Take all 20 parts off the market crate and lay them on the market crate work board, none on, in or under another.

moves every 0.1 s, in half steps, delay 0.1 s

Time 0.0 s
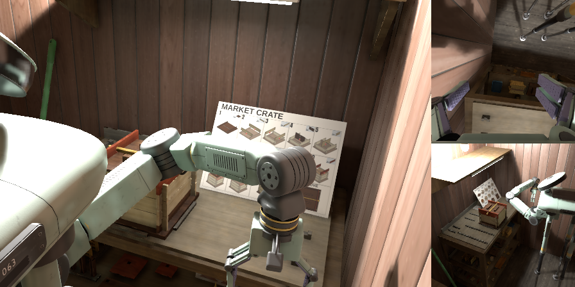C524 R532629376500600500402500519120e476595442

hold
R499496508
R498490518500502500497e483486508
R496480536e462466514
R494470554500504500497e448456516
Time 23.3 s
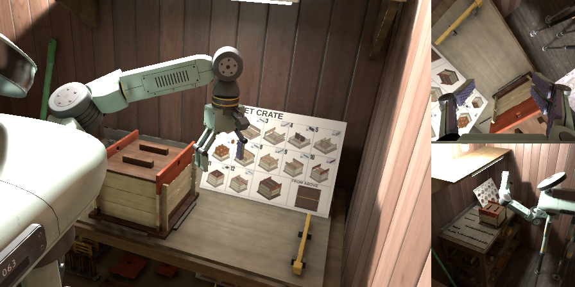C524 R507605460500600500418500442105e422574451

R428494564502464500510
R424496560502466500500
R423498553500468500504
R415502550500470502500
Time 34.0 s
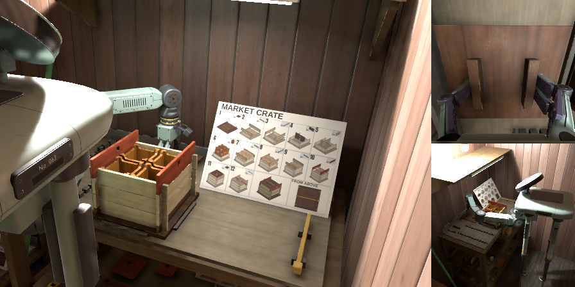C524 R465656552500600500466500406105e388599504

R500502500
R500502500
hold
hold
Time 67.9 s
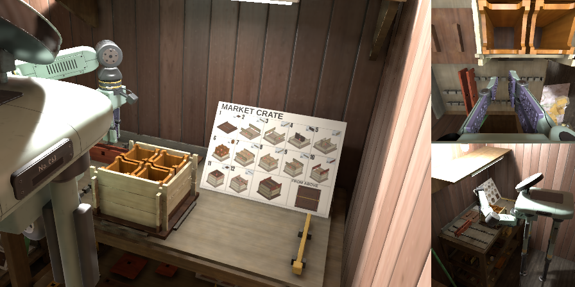C524 R428614509500600501466501406021e351577468

R547494411
R551496411e518492514
R555496412e527498529
R556500414e535504542
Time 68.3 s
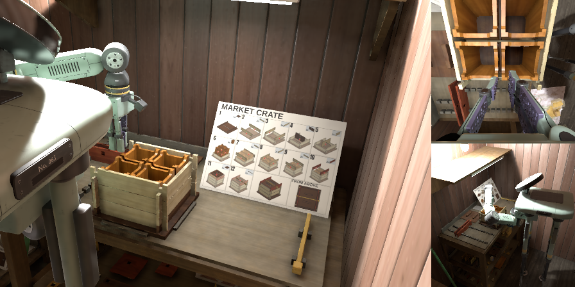C524 R440613488500600501466501406021e354575471

R556502416e543496541
R558504416e553494547
R558504416e565504560
R553506424e570508559
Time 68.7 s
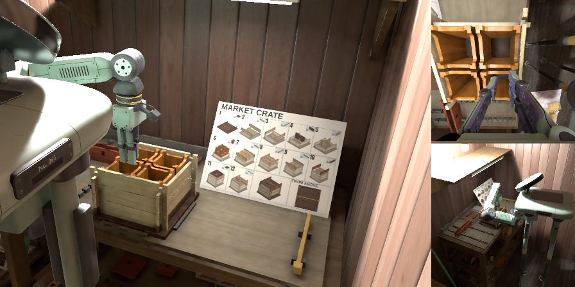C524 R450613473500600501466501406021e361574478

R544510437e565508548
R531514455e552512540
R520518470e533512528
R509516489
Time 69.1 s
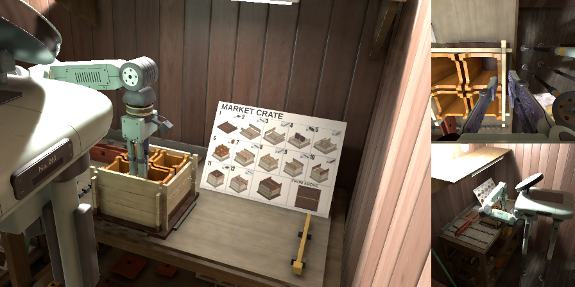C524 R458615461500600501466501406021e375575488

R502510496
R502504500
R500502500
hold
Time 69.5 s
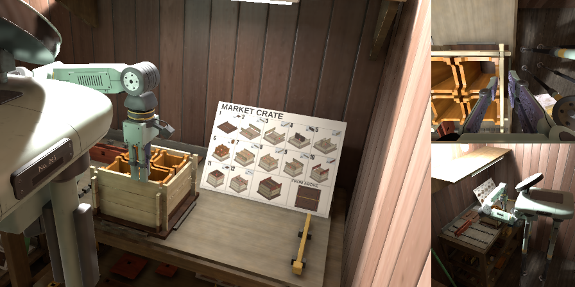C524 R459617460500600500466500406021e376576490

hold
R500506500
R502512502
R502518502
R502522502
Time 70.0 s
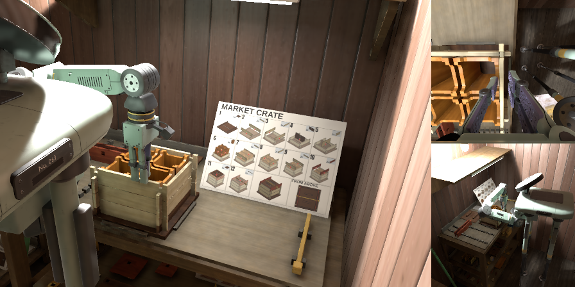C524 R459619460500600500466500406021e376577490

R500522502
R500516502
R500508502
hold
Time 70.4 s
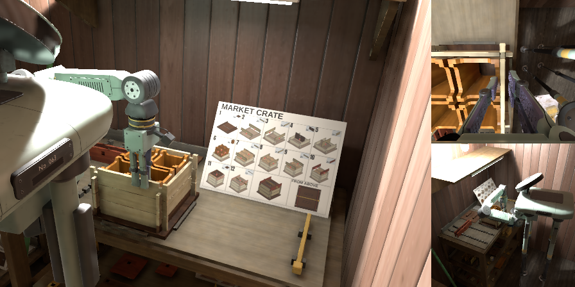C524 R459623460500600500466500406021e376578491

hold
R500502502500500500493
R502502502500498500500
hold
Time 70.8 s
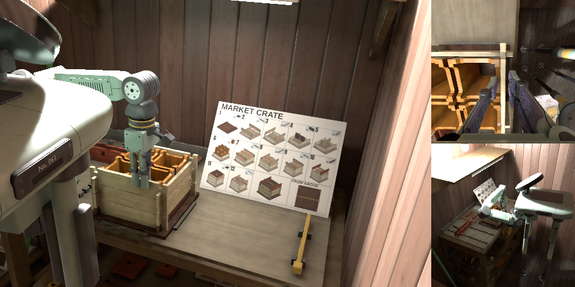C524 R459623461500600500466500406021e376578491

hold
hold
hold
hold
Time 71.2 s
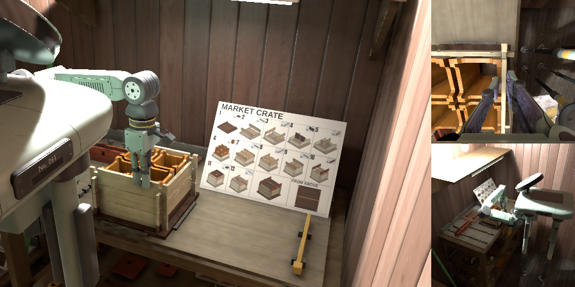C524 R459623461500600500467500406014e376578491

R500502500500500500486
hold
hold
hold
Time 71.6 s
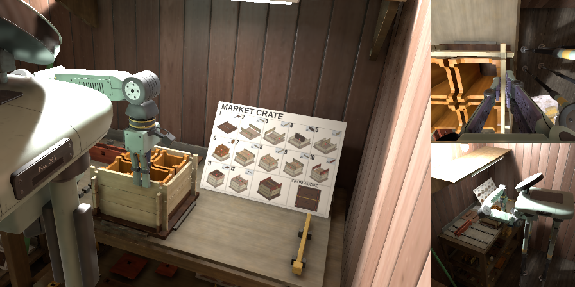C524 R459623461500600500467500406009e376578491

hold
hold
hold
hold
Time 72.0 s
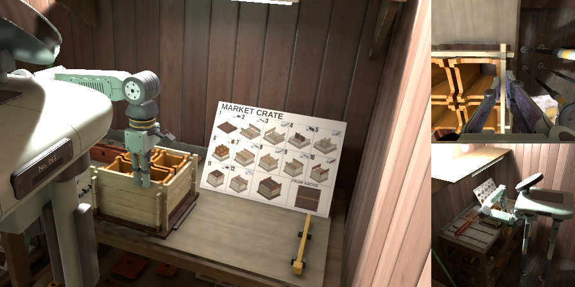C524 R459623461500600500467500406008e376578491

R500498500
R500496500
R500490500
R500486500
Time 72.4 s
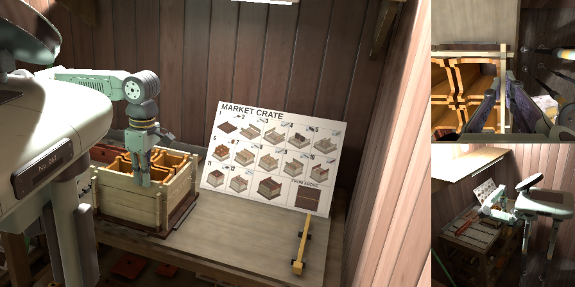C524 R459623461500600500467500406008e376578491

R500484500
R500484500
R500484500
R500484500
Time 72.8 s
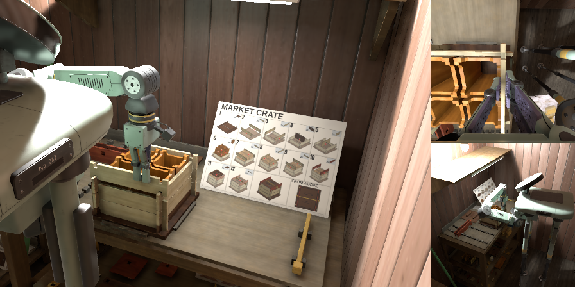C524 R459619461500600500467500406008e376577490

R500484500
R500486500
R500490500
R500494500
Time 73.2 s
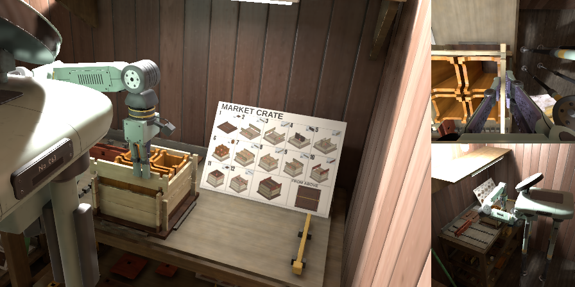C524 R459616461500600500467500406008e376576490

R500496500
hold
hold
hold
R500496500
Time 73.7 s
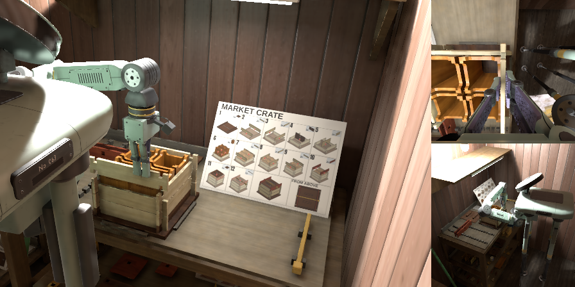C524 R459616461500600500467500406008e377576489

R500492500
R498486500
R498480500
R494474501
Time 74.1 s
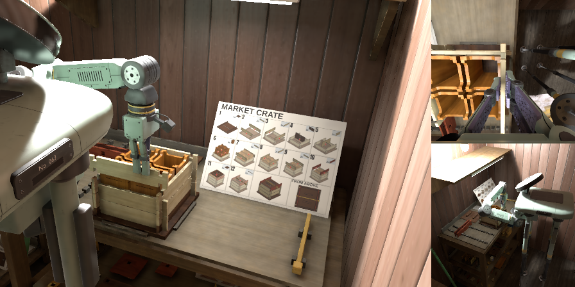C524 R459614461500600500467500406008e377575489

R487474507500500502500
R472478519
R454482531
R436490545
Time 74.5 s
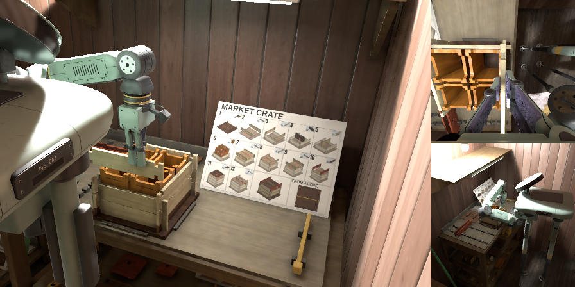C524 R455608463500600500467500406008e375576488

R423494553e425542473
R419496559e417528454
R420494561e415510434
R428496566e425492421
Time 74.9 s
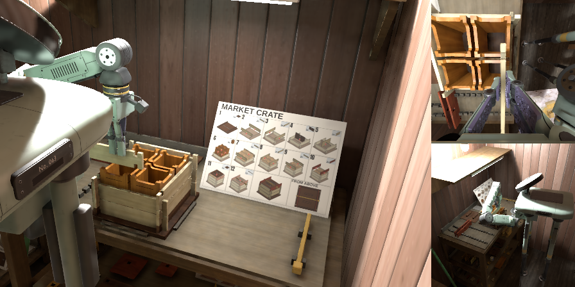C524 R437607476500600500467500406008e356584479

R435500573e439484420
R446502582e462492447
R455506591e478490463
R460508596e490496485
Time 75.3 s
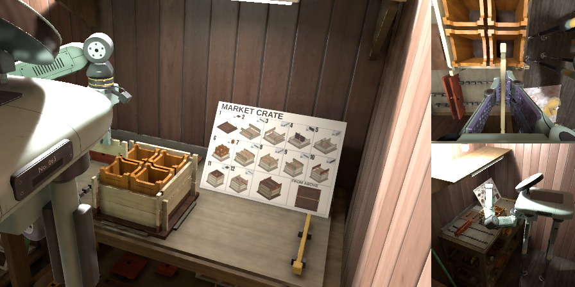C524 R425607492500600499467499406008e347583468

R465506595e497506506
R466508597e503500506
R466508599e508486501
R466508599e513492510
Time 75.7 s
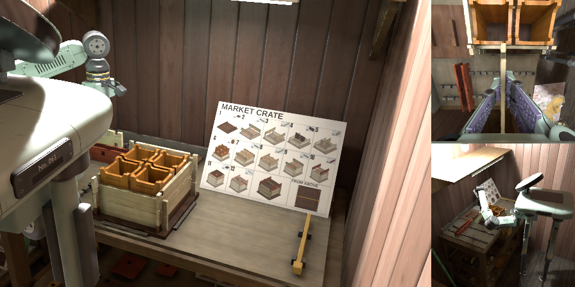C524 R419609510500600499467499406008e347583468

R470508597e515504524
R479520592e518512532
R487530589
R501548579
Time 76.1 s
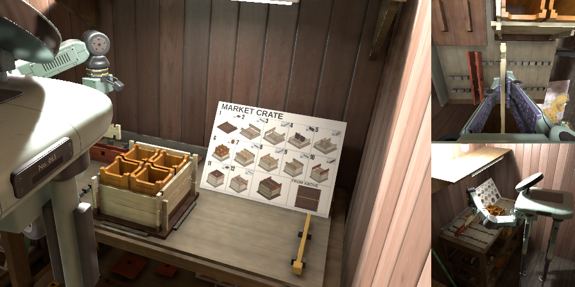C524 R413612529500600499467499406008e350584473

R510560568
R514568552
R512570536
R510572521
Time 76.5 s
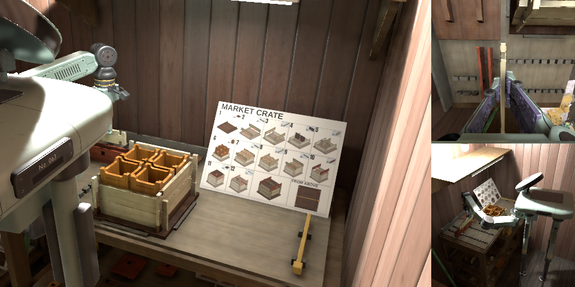C524 R415626542500600499467499406008e354591481

R505568511
R502560502
R498552500
R498542500
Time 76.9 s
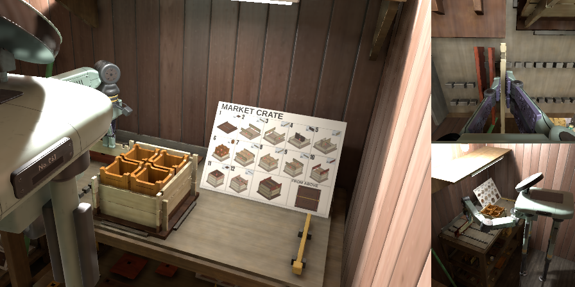C524 R415638543499600500467500406008e352596482

R500530502
R502518500
R500510500
R500504500
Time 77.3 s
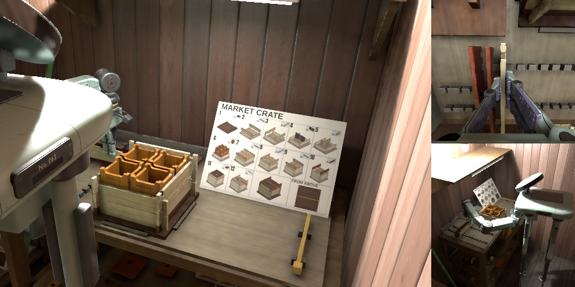C524 R415644544500600500467500406008e351599482

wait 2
R500500500
R500502500
R500504500
R500506500
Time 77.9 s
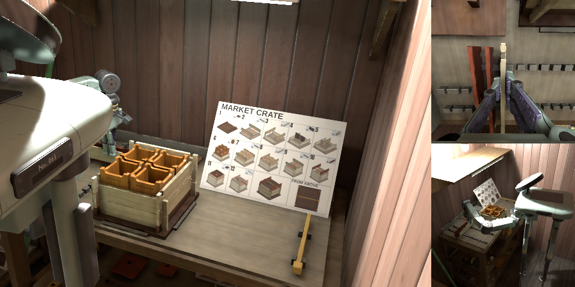C524 R415644544500600500467500406008e351600482

R500508498
R498510498
R498510500
R500510500
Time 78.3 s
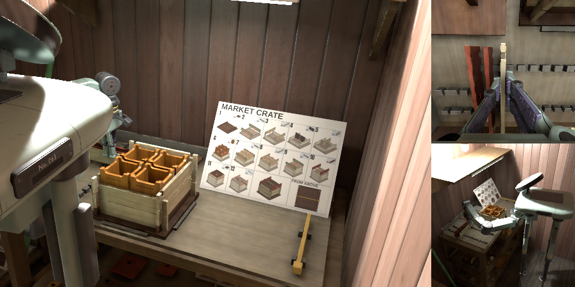C524 R415646543500600500467500406008e350601482

R500510500
R500510500
R500510500
R500506500
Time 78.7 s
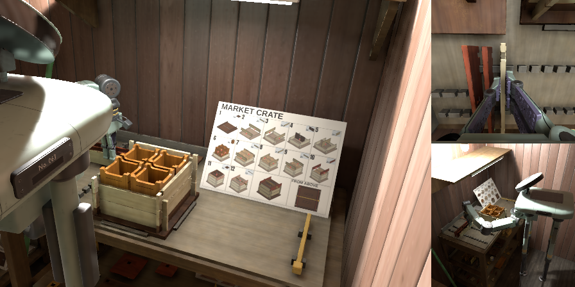C524 R415648543500600500467500406008e350602482

hold
hold
R500500500500500500515
R500500500500500500510
hold
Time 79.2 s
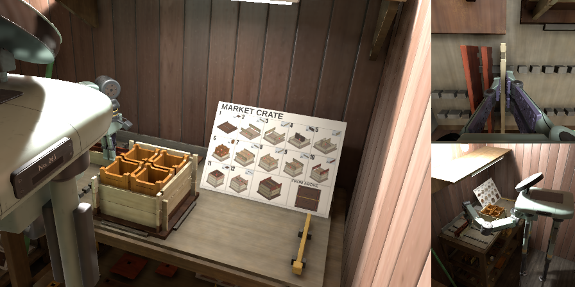C524 R415649543500600500467500406008e350602482

hold
hold
hold
R500494500
R500486500
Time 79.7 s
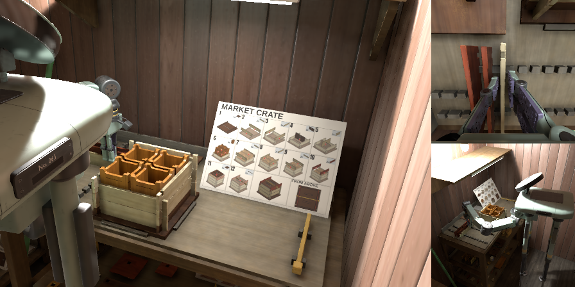C524 R415649543500600500467500406018e350602482

R500472500
R500458498
R501444490
R502434482500500500503
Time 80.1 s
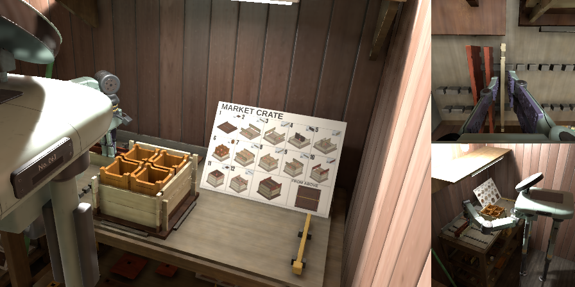C524 R415643543500600500467500406018e351599482

R502424470
R504422462500500500503
R508424451
R513430443
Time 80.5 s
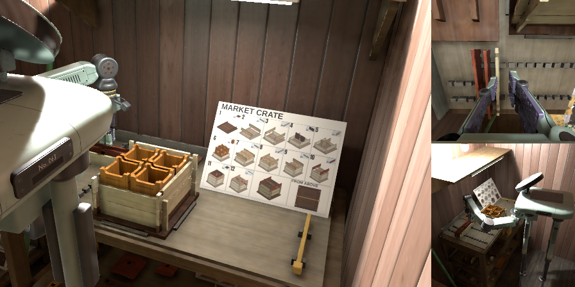C524 R416626537500600501467501406023e351590478

R522444432498502500500
R531460423
R540476414
R545486409498500500504
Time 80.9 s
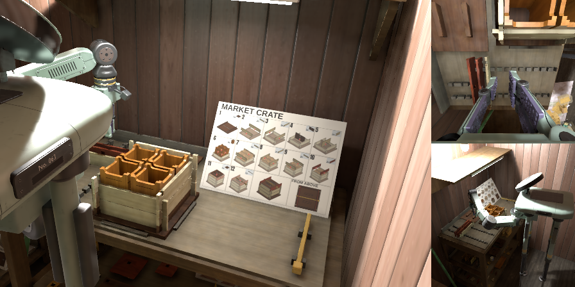C524 R421616522500600500466500406023e350584473

R545494407
R545496409
R549496409498500500497
R551496411e513470489
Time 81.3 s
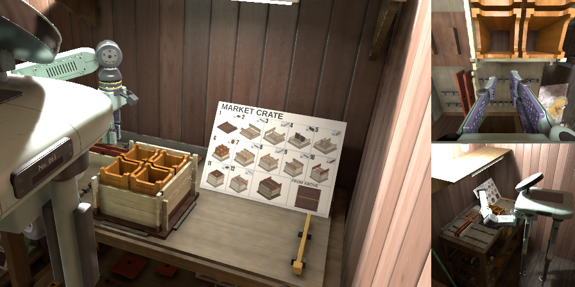C524 R429614505499600501466500406027e350581471

R555500412e520472498
R560502415e531490526
R562502417498500498500e539494541
R564502417e550498550
